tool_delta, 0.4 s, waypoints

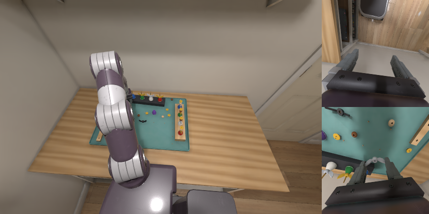R -233 683 566, -8 98 20, -92 0 -39, 53. L -468 517 -132, 0 100 0, -7 0 -100, 94. Base. Head -86 52. Camera 1592, 0 79 61, 100 0 0

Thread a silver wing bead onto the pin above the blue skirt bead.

R476489456506501530497 L501500500500500500500 B500500500 E501500
